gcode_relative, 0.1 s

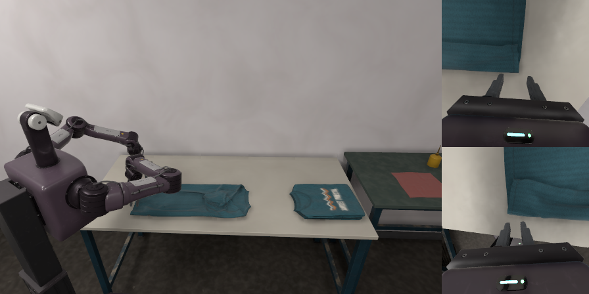R 390 31 96, -3 20 -98, 60 -78 -18, 22. L 593 200 86, 8 4 -100, -52 86 0, 50. Base. Camera -318 -1042 1123, 71 50 -50, 56 -83 -3

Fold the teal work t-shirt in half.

T1 G91 G1 X0.6 Y7.8 Z-1.8 A-1.2 B-1.2 C-1.3 S21.6
